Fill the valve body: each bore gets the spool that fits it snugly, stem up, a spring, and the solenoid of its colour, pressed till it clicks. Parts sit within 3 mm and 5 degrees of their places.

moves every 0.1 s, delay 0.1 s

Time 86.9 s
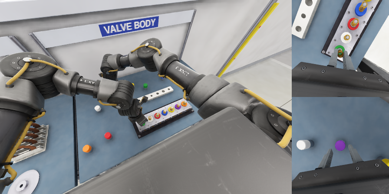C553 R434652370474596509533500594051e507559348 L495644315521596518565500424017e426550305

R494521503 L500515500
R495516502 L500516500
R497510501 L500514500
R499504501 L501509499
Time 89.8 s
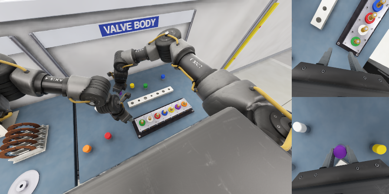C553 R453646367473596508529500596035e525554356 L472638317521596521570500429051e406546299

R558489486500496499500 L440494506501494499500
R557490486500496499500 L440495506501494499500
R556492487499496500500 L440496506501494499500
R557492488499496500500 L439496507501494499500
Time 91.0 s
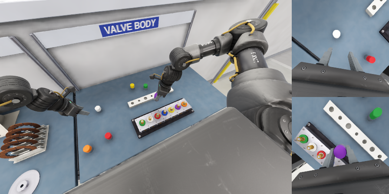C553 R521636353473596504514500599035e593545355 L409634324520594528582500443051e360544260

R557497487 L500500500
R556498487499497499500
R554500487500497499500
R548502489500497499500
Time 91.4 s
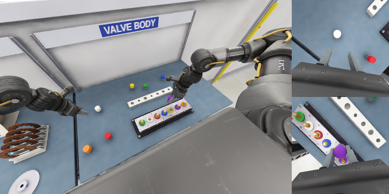C553 R543636348473596503510500600035e616547342 L408634324519594528583500444051e360544260

R538505491500498500500
R525507495
R512507498
R502505500
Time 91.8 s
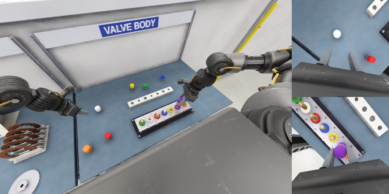C553 R557638345472596502507500600035e631552328 L408634324519594528583500444051e359544260

hold
hold
hold
R501499500
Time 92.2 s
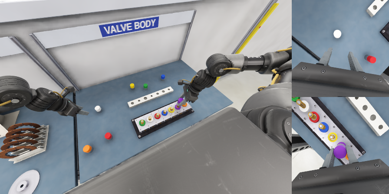C553 R557639345473596502507500600035e632553327 L408635324519594528583500444051e360544260

R501500500500500501500
R502504500500500507500
R504508499501500513500 L500500500
R506508499501500514500
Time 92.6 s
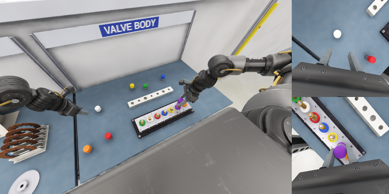C553 R558640345467595502507500600035e634554325 L409635324519594528583500444051e360544260

R505505499501500510500
R500502500
R495502501
R494503501500500494500
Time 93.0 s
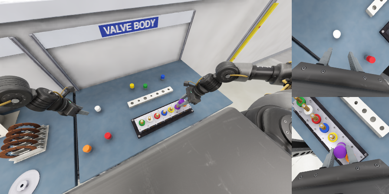C553 R558642345457590503507500600035e639557316 L408634324519594528583500444051e359544260

R496507500499501489500
R498510500499500488500
R499513500499500489500e480499528 Le500500500
R500512500e487502517
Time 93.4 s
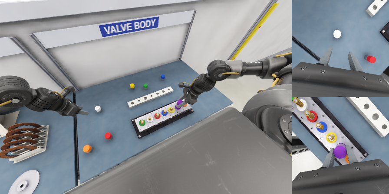C553 R557645345469595502507500600035e634555325 L408634324519594528583500444051e360544260

R500510499
R501506500
R501505500
R501502500
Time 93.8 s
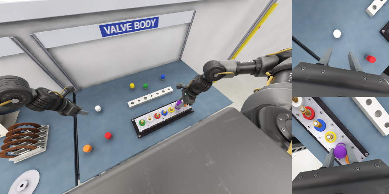C553 R557647346472596502507500600035e630555330 L409634324519594528583500444051e360544261

R501498500
hold
hold
hold
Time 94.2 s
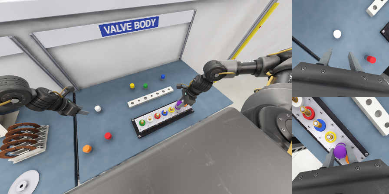C553 R557647345472596502507500600035e631555328 L408634324519594528583500444051e360544260

hold
hold
R500498500500500499516
hold
R500498500500500500500
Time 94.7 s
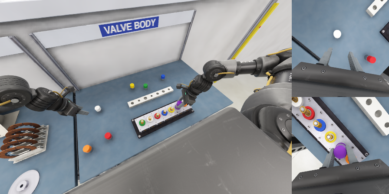C553 R557647345473596502507500600035e630555329 L408634324519594528583500444051e360544260

hold
hold
hold
hold
hold
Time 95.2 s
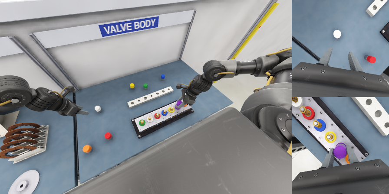C553 R557647345473596502507500600045e630555329 L408634324519594528583500444051e360544260

hold
hold
R500492500 L501504504
R500477500 L503510512501500499500
R494469506 L505518521502500499500
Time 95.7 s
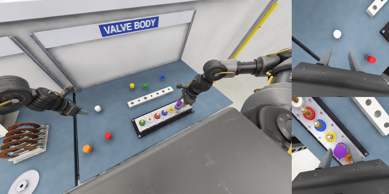C553 R557646345473596502507500600051e630555329 L408635324519594528583500444051e360544260

R482473517 L506525528503500498500
R471484528 L506528529504500498500
R463493536 L505527525503499498500
R460500538 L503521516502499498500
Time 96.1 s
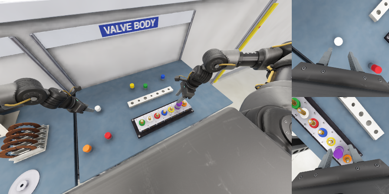C553 R551635351472596502507500600051e626551334 L410643334522593531582500443051e363552267

R459502539e454492536 L502512507
R461504537e457494531 L501505501
R461505537e456497528
R462508537e455500525
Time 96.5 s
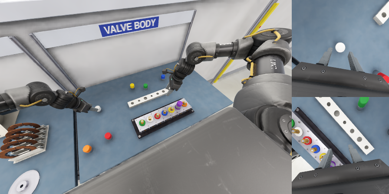C553 R535636366473596502507500600051e609548347 L412649338523592533583499444051e366557269

R461509539
R461511539
R461512537
R462513537
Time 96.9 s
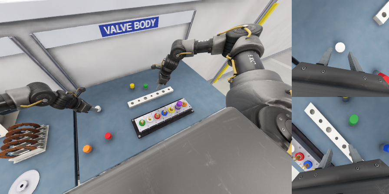C553 R519640381473596501507501600051e590549357 L412650338523592533583500444051e365557269

R464514535
R470516530
R477517523
R487515514 L500500500
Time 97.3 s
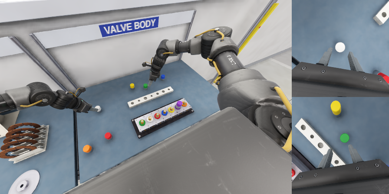C553 R505645394473596501507501600051e571553362 L412650338523592533583500444051e366557269

R494510507
hold
R501502500
hold
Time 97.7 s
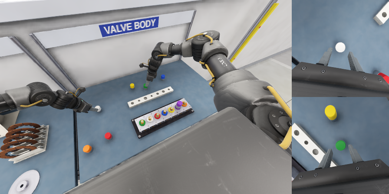C553 R501650398473596502507500600051e565557362 L412650338523592533583500444051e366557269

hold
hold
R498508501
R496517501
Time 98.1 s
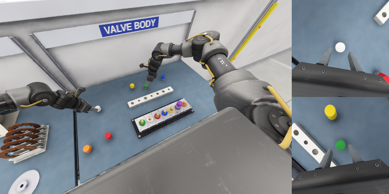C553 R501650398473596502507500600051e565557362 L412650338523592533583499444051e366557269

R494523501
R494521501
R496516501
R497510500
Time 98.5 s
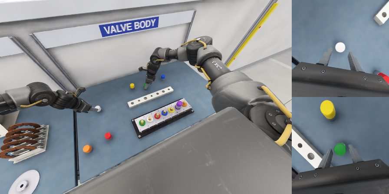C553 R499659399473596502507500600051e561562362 L412650338523592533583499444051e366557269

R499505500
hold
hold
R500500500500500500460
R500499500500500500460
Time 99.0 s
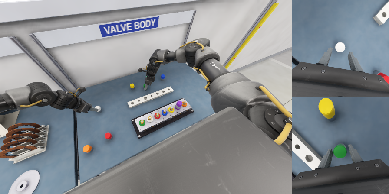C553 R498661399473596502507500600051e560564362 L412650338523592533583500444051e365557269

R500499500500500500460
R500499500500500500462
hold
hold
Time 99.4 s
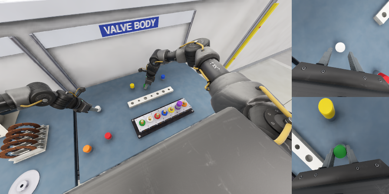C553 R498661399473596502507500600035e560564362 L412650338523592533583499444051e365557269

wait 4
R500499499
hold
hold
hold
R500487500
R500474497500499500500
R499467485500495500500
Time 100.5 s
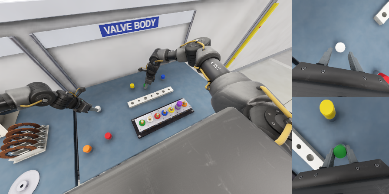C553 R498658399473596502507500600035e560563362 L412650338523592533583499444051e366557269

R498469469500490500500
R497473456500485500500e516476499 Le499500500
R497478449500482500500
R497483447499481500500
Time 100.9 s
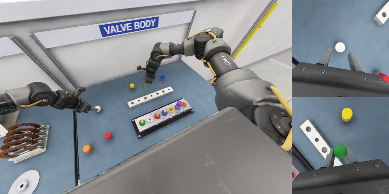C553 R498646386473596499492499600035e566554362 L412650338523592533583499444051e365557269

R497486447499481500500
R497488449499481500500
R497490450499481499500
R496490450499480500500
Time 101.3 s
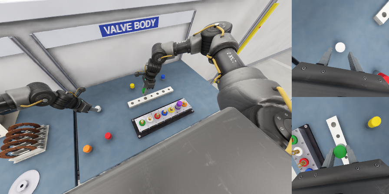C553 R497641366474596491467500594035e570549362 L412650338523592533583499444051e365557269

R496491450500480500500
R497492449500480500500
R497492449499481500500e485491500
R497493448499481500500
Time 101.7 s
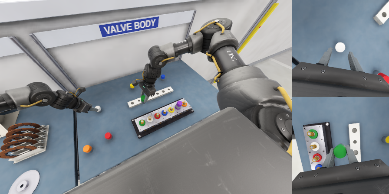C553 R496637346477596485443499582035e568546362 L412650338523592533583499444051e365557269

R497494446499481500500
R496495445500482500500
R497498448500484500500
R497503457499487500500
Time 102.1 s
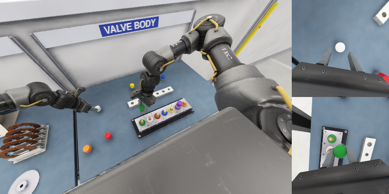C553 R495635325482596480425499566035e560543362 L412649338523592533583499444051e365557269

R498507468499490500500
R499507483
R500505494
hold
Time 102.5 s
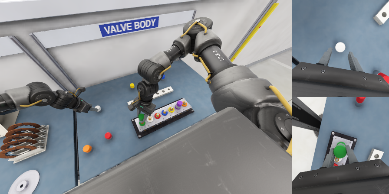C553 R494637314485596478417500556035e551546362 L412649338523592533583499444051e366557269

R500501500
hold
hold
hold
R502505501494500504500
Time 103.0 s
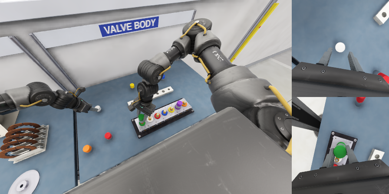C553 R494638314484596477418500557035e551547362 L412649338523592533583499444051e366557269

R504509503489499507500e537519502
R506509505489500508500
R504505504492500506500
R500503499
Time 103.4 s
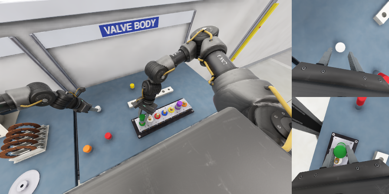C553 R495641315477591466417500556035e561553362 L412650338523592533583500444051e365557269

R497502496
R496504495505500497500
R498507497509500494500
R499510499510500492500
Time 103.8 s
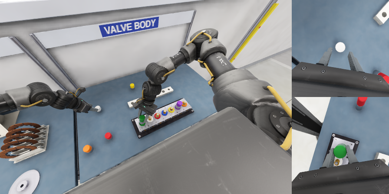C553 R495643314478592468417500556035e562555363 L412650338523592533583499444051e366557269

R500513499509500493500
R500512500506500496500
R500509500
R500506500
